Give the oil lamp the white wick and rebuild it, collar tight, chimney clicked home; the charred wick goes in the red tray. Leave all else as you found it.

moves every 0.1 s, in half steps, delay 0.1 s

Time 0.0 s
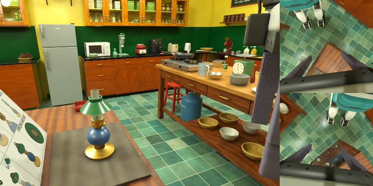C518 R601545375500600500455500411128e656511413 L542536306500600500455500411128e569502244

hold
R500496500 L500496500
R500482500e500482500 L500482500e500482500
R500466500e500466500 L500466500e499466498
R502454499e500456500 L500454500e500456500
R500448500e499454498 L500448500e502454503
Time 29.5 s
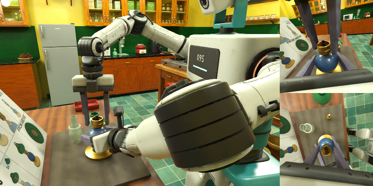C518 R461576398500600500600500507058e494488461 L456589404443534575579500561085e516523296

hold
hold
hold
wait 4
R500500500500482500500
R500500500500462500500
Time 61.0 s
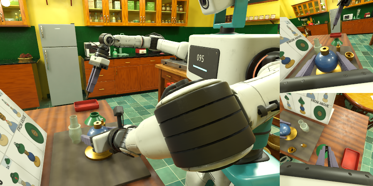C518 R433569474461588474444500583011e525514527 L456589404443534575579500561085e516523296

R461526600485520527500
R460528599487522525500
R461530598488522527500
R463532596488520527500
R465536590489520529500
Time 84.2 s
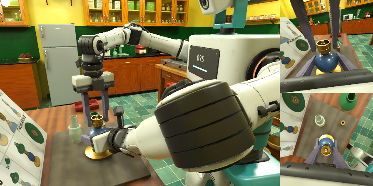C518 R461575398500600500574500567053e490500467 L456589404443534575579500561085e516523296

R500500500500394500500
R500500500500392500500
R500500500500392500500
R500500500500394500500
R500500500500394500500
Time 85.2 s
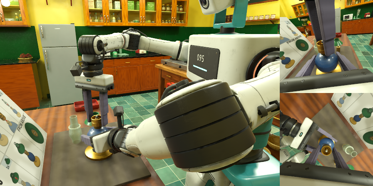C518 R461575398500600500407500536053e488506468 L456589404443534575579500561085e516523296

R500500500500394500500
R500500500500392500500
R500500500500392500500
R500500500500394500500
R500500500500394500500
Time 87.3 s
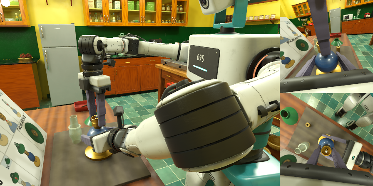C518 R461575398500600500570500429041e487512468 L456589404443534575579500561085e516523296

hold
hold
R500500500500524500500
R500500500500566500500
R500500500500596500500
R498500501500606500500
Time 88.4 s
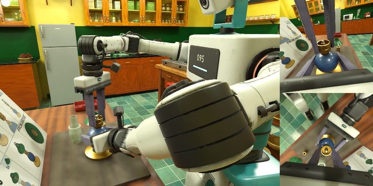C518 R460575398500600500446500416040e488510468 L456589404443534575579500561085e516523296

R501500502500608500500
R501500502500606500500
R501500502500606500500
R500500500500608500500
R500500500500608500500e503488500
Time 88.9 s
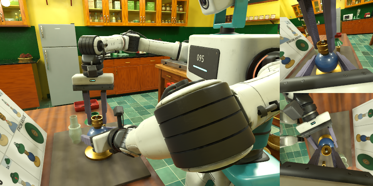C518 R460575398500600500400500502040e488509468 L456589404443534575579500561085e516523296

R500500500500606500500
R500500500500606500500
R500500500500606500500
R500500500500606500500
R500500500500608500500e503484498
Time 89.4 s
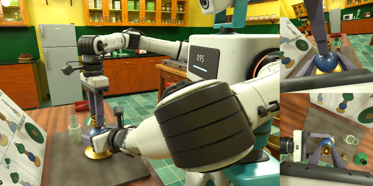C518 R460575398500600500449500586040e488506467 L456589404443534575579500561085e516523296

R500500500500608500500
R500500500500606500500
R500500500500606500500
R500500500500608500500
R501500502500608500500
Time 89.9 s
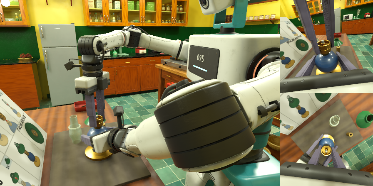C518 R461575398500600500547500588040e489503467 L456589404443534575579500561085e516523296

R501500502500606500500
R501500502500606500500e506480498
R501500502500584500515
R501500502500540500513
hold
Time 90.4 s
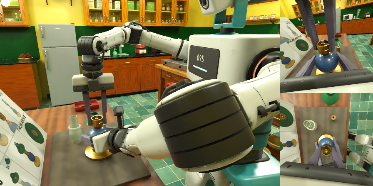C518 R461575398500600500598500520040e490499466 L456589404443534575579500561085e516523296

hold
hold
hold
hold
hold
R499500498500454500500
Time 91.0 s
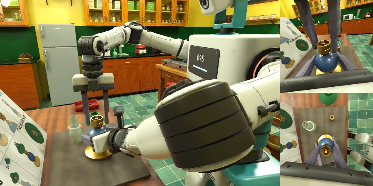C518 R461575398500600500598500519053e490498466 L456589404443534575579500561085e516523296

R499500498500410500500
R498500501500394500500
R500500503500394500500
R500500500500394500500
R500502500500392500500
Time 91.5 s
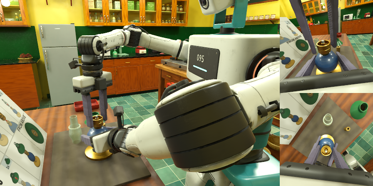C518 R460575398500600500551500586053e489502467 L456589404443534575579500561085e516523296

R500500500498392501500
R500500500498394501500
R502500499500394500500
R500500500500394500500
R500500500500392500500e499502498
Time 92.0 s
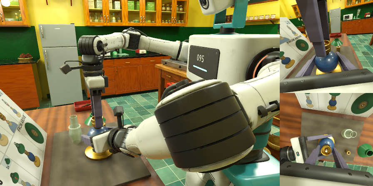C518 R461575398500600500454500589053e488506468 L456589404443534575579500561085e516523296

R500500500500392500500
R500500500500394500500
R500502500500394500500
R500500500500394500500
R500500500500394500500
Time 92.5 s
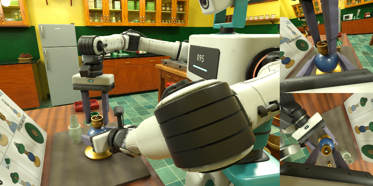C518 R460575398500600500400500507053e488508468 L456589404443534575579500561085e516523296

R500500500500392500500
R500500500500392500500
R500500500500394500500
R500500500500394500500
R500500500500392500500
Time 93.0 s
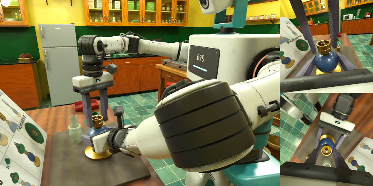C518 R461575398500600500442500419053e488510468 L456589404443534575579500561085e516523296

R500500500500392500500
R500500500500394500500e500500500
R500500500500394500500
R500500500500394500500
R500502500500400500500
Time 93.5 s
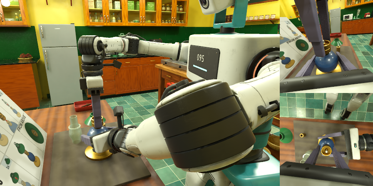C518 R461575398500600500539500408053e487512468 L456589404443534575579500561085e516523296

R500500500500438500500
hold
R500500500501498502500
R498500501501500502476
hold
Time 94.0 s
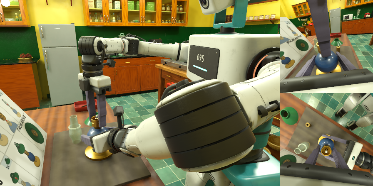C518 R461575398500600500570500429053e487513468 L456589404443534575579500561085e516523296

R500500500
hold
hold
hold
R500500500500508500500
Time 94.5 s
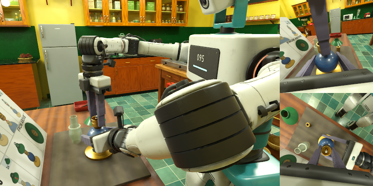C518 R461575398500600500570500429041e487513468 L456589404443534575579500561085e516523296

R500500500500546500500
R500500500500586500500
R500500500500602500500
R498500501500606500500
R498500501500608500500e502490503
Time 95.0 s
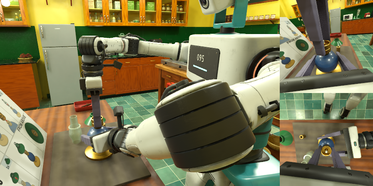C518 R461575398500600500514500401041e487512468 L456589404443534575579500561085e516523296

R498500501500608500500
R498500501500606500500
R498500501500606500500
R500500503500608500500
R500500503500608500500
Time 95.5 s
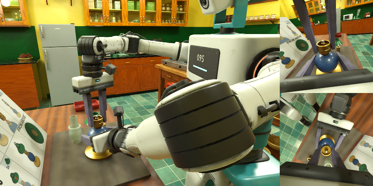C518 R461575398500600500417500445041e488510468 L456589404443534575579500561085e516523296

R500500503500606500500e502486503
R500500503500606500500
R500500503500608500500
R500500503500608500500
R501500502500606500500
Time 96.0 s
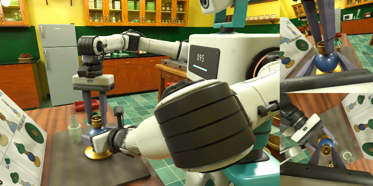C518 R460575398500600500406500533041e488508468 L456589404443534575579500561085e516523296

R500500500500606500500
R500500500500608500500
R500500500500608500500
R500500500500606500500e503486498
R498500501500606500500
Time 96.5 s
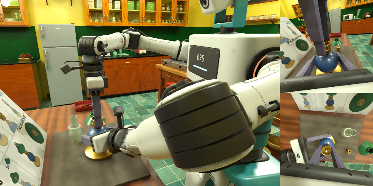C518 R461576398500600500478500598040e488506468 L456589404443534575579500561085e516523296

R498500501500608500500
R498500501500608500500
R500500503500606500500
R500500503500606500500e505482496
R500500503500608500500
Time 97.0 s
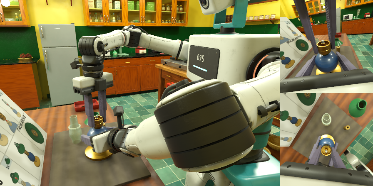C518 R461576398500600500571500570040e489502467 L456589404443534575579500561085e516523296

R500500503500600500514
R500500503500562500513
hold
hold
R500500500500500500500
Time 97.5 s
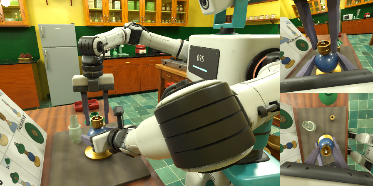C518 R460576398500600500598500519054e490499466 L456589404443534575579500561085e516523296

hold
hold
hold
R500500500500454500500
R500500500500408500500
R500500500500394500500
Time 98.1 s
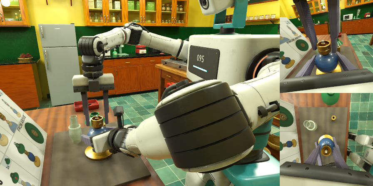C518 R460576398500600500595500532053e490500467 L456589404443534575579500561085e516523296

R500500500500394500500
R500500500500394500500
R500500500500394500500
R500500500500394500500
R500500500500392500500
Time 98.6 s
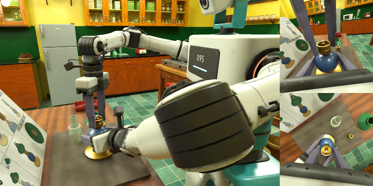C518 R460576398500600500523500597053e489504467 L456589404443534575579500561085e516523296

R500500500500392500500e498506501
R500500500500394500500
R502500499500394500500
R500500500500394500500
R500500500500394500500
